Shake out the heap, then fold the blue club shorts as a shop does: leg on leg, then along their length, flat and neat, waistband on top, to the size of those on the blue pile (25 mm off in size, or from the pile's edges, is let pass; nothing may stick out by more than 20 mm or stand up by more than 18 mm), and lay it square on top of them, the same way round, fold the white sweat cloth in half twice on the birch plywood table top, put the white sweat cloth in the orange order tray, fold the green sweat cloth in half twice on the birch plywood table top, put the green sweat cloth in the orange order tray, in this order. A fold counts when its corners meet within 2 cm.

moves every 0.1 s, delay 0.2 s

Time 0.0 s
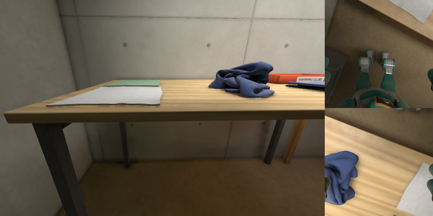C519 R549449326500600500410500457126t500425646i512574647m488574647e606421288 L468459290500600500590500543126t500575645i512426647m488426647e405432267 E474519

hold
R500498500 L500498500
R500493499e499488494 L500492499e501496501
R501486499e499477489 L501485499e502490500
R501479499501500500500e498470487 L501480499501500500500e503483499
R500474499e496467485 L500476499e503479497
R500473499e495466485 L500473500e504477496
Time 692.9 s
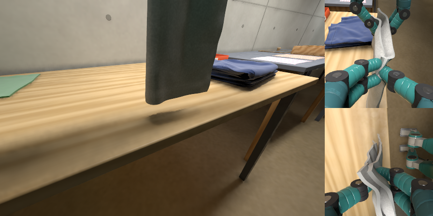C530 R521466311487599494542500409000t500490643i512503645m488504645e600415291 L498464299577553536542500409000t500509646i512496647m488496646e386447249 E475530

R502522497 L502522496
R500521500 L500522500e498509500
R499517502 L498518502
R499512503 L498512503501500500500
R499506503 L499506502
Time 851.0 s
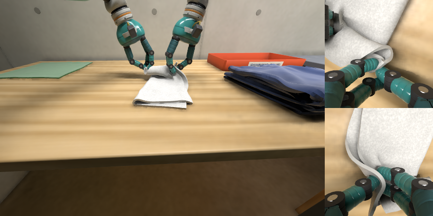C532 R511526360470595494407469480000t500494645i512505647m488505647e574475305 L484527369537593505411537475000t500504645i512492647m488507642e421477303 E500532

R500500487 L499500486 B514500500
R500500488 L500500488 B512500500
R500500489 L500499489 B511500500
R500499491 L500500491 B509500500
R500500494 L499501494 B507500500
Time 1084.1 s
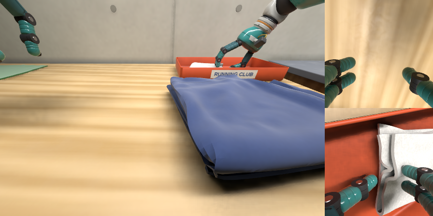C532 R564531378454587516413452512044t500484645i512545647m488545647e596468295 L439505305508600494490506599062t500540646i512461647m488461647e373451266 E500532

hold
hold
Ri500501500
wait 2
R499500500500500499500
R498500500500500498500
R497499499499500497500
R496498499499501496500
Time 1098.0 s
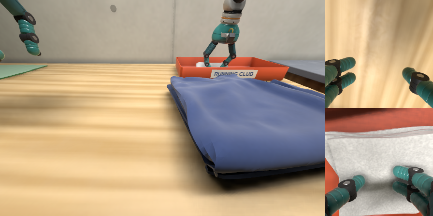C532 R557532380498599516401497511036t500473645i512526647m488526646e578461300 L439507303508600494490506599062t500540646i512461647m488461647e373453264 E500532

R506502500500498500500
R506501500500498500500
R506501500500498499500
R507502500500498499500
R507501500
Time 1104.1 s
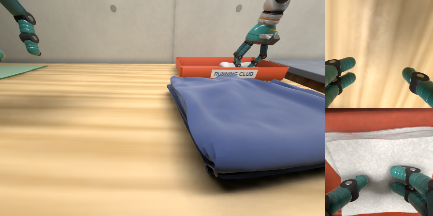C532 R587532380497598521400497499033t500474645i512524646m488525646e594462294 L439507303508600494490506599062t500540646i512461647m488461647e373453264 E500532

Rt500497501i500504501
Rt500497500m500502500
Ri500504501
hold
Rt500497501
hold
R499499500
R498495500t500498501
R498489499499500501500
R498485498499500502500
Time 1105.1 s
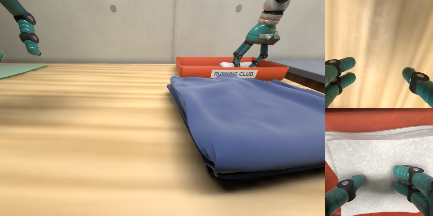C532 R586531380497598521400498499040t500471646i512528647m488527646e594462294 L439507303508600494490506599062t500540646i512461647m488461647e373453264 E500532

R499483497498500504500t500501500i500501500
R501483494496500508500t500502499i500498499
R503485492494500510500
R504488490494500511500
R505490487494500512500i500499500
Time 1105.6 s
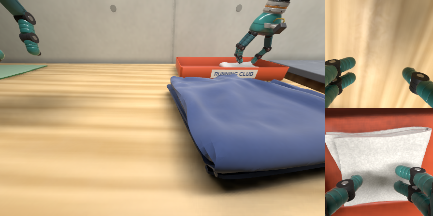C532 R586522377487598515401487500040t500471646i512528646m488527646e595459293 L439507303508600494490506599062t500540646i512461647m488461647e373453264 E500532

R508490484494500512500
R507492484494500510500
R506496486495500508500
R504498491497500506500
R502499495
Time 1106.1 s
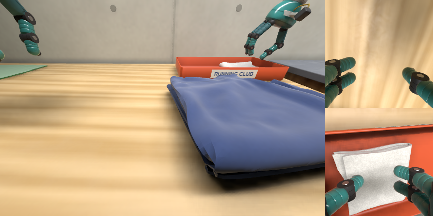C532 R589516373469595506405469502039t500471645i512527646m488527646e598458295 L439505305508600495490506599062t500540646i512461647m488461647e373451266 E500532

hold
R500500500
hold
hold
R499496498500497498500t500501500m500499500 L502500502t500493500i500507500m500507500
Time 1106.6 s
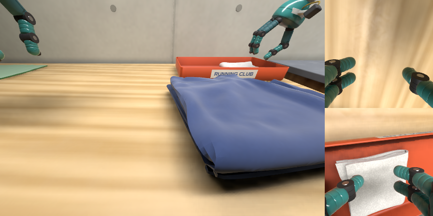C532 R590517368466594504406466503039t500471645i512527646m488527646e599460291 L439507303508600494490506599062t500540646i512461647m488461647e373453264 E500532

R497491496500493497500t500507498i500495499m500495499 L505500504t500488500i500512500m500512500
R495485493500489495500t500503500i500498500m500498500 L508500506500501501500t500488500i500512500m500512500
R493482491500487494500t500508498i500493499m500494499 L510500507t500496499i500503499m500504499
R489480489500485493500t500498501i500501501m500501501 L511500509501501501500t500485496i500511497m500511497
R487481488500483492500 L511500509501501501500t500496499i500503499m500503499
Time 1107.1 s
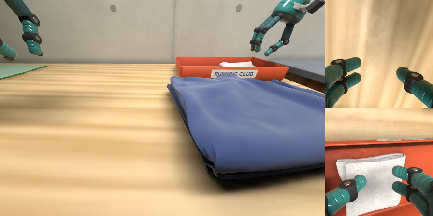C532 R588513366471596501405471491032t500476645i512525646m488525646e600455290 L442507305507600494491506599040t500529646i512472647m488472647e376454268 E500532

R485483487501482492500 L511500509500501501500t500489497i500509498m500509498
R483487486500482493500m500501500 L512500510500501501500t500505502i500498502m500498502
R482492486500482494500 L513500510
R481496486501482496500 L512500510501502501500
R477498484501481498500 L512500509
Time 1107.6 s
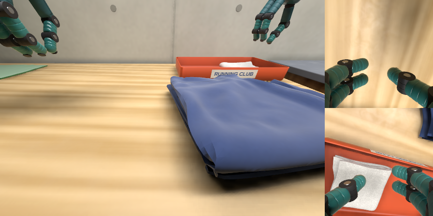C532 R581504358485599495410484460034t500474645i512525647m488525647e602448288 L448507310505600495493506600028t500522644i512477646m488477646e382456276 E500532

R474498483501481498500 L512500509i500499500m500499500
R470498482501481499500 L512500509500501501500
R469498482501481499500e500491497 L512500510
R468499482501481499500e496492501 L512500510501501501500
R467499482501481499500 L512500509501502501500
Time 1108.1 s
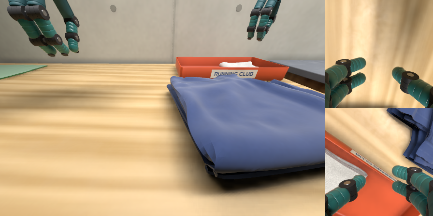C532 R567501352492599493429490430034t500474645i512525647m488525647e604443289 L455505317503600495495505600034t500526645i512475647m488475647e389456284 E500532

R468500481501481499500 L512500509
R469500481501481499500 L512500510500501501500
R470501481501481499500 L511500510
R471503482501481500500 L512500509501501501500
R472506482501481500500 L512500509501502501500
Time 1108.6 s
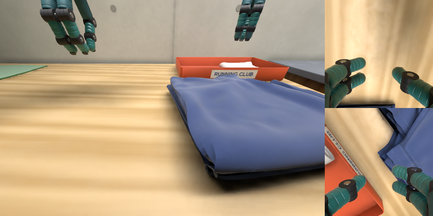C532 R550503339497600494458493410034t500474645i512525647m488525647e601443287 L461507320501600495497505600035t500526645i512475647m488475647e396458288 E500532

R473508482501482500500 L512500509
R475508483501483500500 L511500509
R479507485501485500500 L510500507500501501500
R484506489501489500500 L507500505
R489504492501493501500 L505500504
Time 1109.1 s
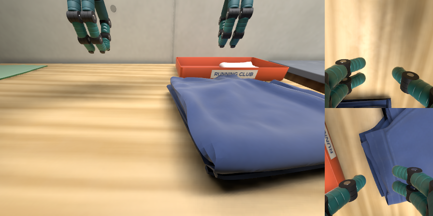C532 R535506330500600496491496401034t500474645i512525647m488525647e596444290 L467507325500600496499504600035t500526645i512475647m488475647e403459292 E500532

R494502496500496501500
R498500499
hold
hold
hold
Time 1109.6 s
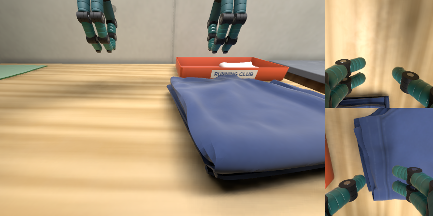C532 R531508327500600497500497400034t500474645i512525647m488525647e595445291 L469507326500600496500504600035t500526645i512475647m488475647e404459293 E500532

B500501500
B499503500
B499505500
B499507500
B499508500
B498510500
B498512500
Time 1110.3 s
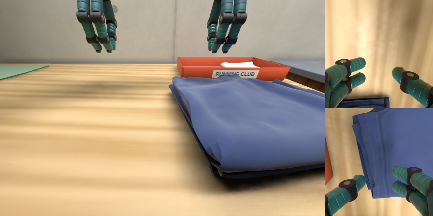C532 R530508327500600497500497400034t500474645i512525647m488525647e594445291 L467507326500600496500504600035t500526645i512475647m488475647e403459293 E500532

L500500500 B497514499
B497516499
B497518500
B496519500
B496521499
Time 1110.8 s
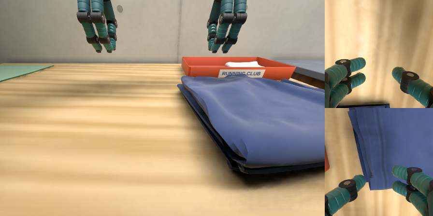C532 R528508328499600497500497400034t500474645i512525647m488525647e592445292 L466508327499600496500504600035t500526645i512475647m488475647e401460294 E500532

B496523499
B496524500
B495525500
B495527499
B495529499
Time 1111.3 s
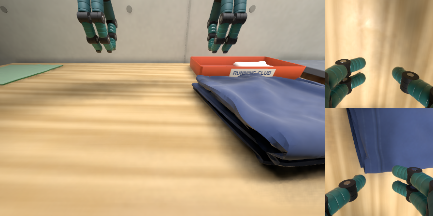C531 R523507329499600497499497400034t500474645i512525647m488525647e586444292 L461506330500600496501504600035t500526645i512475647m488475647e395458297 E500532

B494530500
B494531500
B494532499
B494533499
B494534499
